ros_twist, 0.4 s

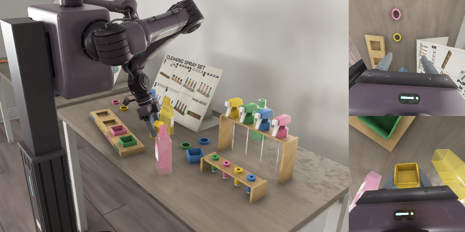R 316 -81 82, 20 -27 -94, 82 58 1, 58. L 478 346 236, 0 0 -100, 98 -17 0, 80. Base. Camera -390 -1094 679, 57 72 -40, 79 -62 0

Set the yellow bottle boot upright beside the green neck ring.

right_twist: {linear: {x: 0.003, y: 0.000, z: 0.003}, angular: {x: 0.41, y: 0.27, z: -0.22}}
right_gripper: {position: 0.052}
left_twist: {linear: {x: 0.000, y: 0.000, z: 0.000}, angular: {x: 0.00, y: 0.00, z: 0.00}}
left_gripper: {position: 0.080}
cmd_vel: {linear: {x: 0.000, y: 0.000}, angular: {z: 0.000}}
